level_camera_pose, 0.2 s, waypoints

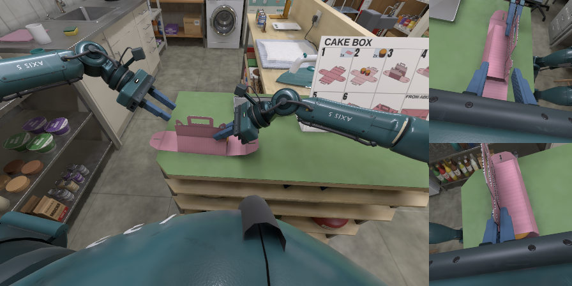R 11 380 359, -77 63 9, 11 -1 99, 2. L -132 316 394, 75 65 -10, -13 1 -99, 40. Base. Head 12 49. Camera 1331, 0 76 65, 100 0 0
R503595340423563509511499599002 L467579349575565490487501401040 B500500500 E500500

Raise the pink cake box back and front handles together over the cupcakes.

R503596340424564509511499599000
